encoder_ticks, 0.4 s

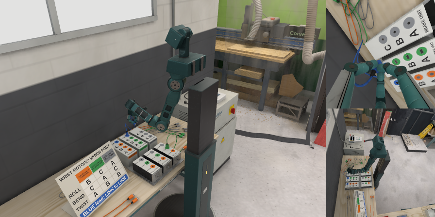R joints -24 11 115 -54 -107 -115, 455 42 227, 18 -13 -98, -41 89 -19, 7, tips 0 -17 151, -1 -1 147, -15 8 152. Torso joints 826. Base. Camera -778 1187 1252, 56 -68 -48, -78 -63 -2
1776,2179,3351,1429,830,739,7,0,-17,151,-1,-1,147,-15,8,152,826,0,0,2048

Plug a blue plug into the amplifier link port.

1650,2157,3324,1394,838,889,0,0,-3,144,-12,-6,140,4,-3,140,826,0,0,2048
